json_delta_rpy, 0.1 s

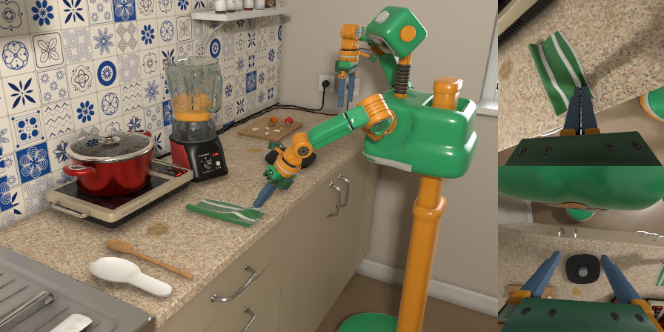R 227 23 248, 0 0 -100, 0 100 0, 80. L 299 488 35, 52 6 -85, -33 -91 -27, 1. Camera -300 1556 640, 47 -80 -37, -86 -51 1

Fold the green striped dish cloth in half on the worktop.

{"left": {"position": {"x": 1.0, "y": 1.6, "z": -3.8}, "grip": 0.00}}
